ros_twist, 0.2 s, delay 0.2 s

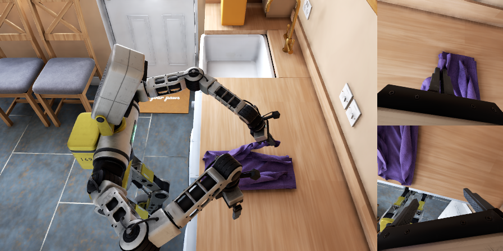R 457 -257 1152, 5 2 -100, 46 -89 0, 110. L 678 76 1019, 59 -6 -81, -10 -100 0, 5. Base. Camera 387 -644 1998, -6 64 -77, 100 4 -4

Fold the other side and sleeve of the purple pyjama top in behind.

right_twist: {linear: {x: 0.000, y: 0.000, z: 0.000}, angular: {x: 0.00, y: 0.00, z: 0.00}}
right_gripper: {position: 0.110}
left_twist: {linear: {x: 0.019, y: -0.105, z: -0.057}, angular: {x: -0.04, y: -0.10, z: -0.11}}
left_gripper: {position: 0.007}
cmd_vel: {linear: {x: 0.000, y: 0.000}, angular: {z: 0.00}}
